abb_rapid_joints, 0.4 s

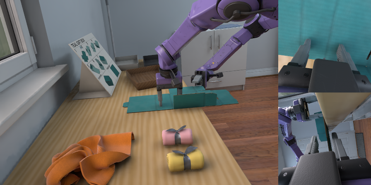R joints 66 51 70 74 40 -76 -25, 512 -152 790, 11 99 0, 0 0 -100, 35. L joints 107 10 44 72 -35 -57 -15, 586 53 797, 6 -16 -99, -95 -32 0, 65. Torso joints 687. Base. Camera 364 884 1172, 36 -86 -35, -93 -35 -11
T_ROB_R: MoveAbsJ [66.4,50.5,69.9,73.9,39.7,-75.8,-25.2], vmax, fine, tool0;
T_ROB_R: g_MoveTo 35.0;
T_ROB_L: MoveAbsJ [107.1,9.7,43.7,72.2,-34.6,-57.1,-14.6], vmax, fine, tool0;
T_ROB_L: g_MoveTo 65.1;
Set_torso [687.1];
Set_base [0.0,0.0,0.0];

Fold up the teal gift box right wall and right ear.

T_ROB_R: MoveAbsJ [74.5,53.9,65.9,81.6,30.5,-65.4,-26.0], vmax, fine, tool0;
T_ROB_L: MoveAbsJ [106.2,9.4,43.6,71.6,-35.0,-56.4,-15.0], vmax, fine, tool0;
T_ROB_L: g_MoveTo 65.0;
Set_base [-0.1,0.0,0.0];
